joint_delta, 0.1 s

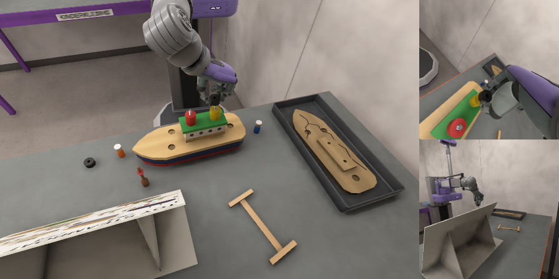R joints 7 90 193 34 -106 -113, 668 15 193, 1 0 -100, -35 94 0, 22, tips 15 27 122, 24 64 123, 6 63 123, -8 28 64, -17 31 57. Torso joints 709. Base. Camera 1102 -80 574, -61 11 -79, 17 99 1

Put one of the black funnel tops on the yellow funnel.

R482498524455428383485t502514496i498492498m500494498r500500499l500500501 B500500500
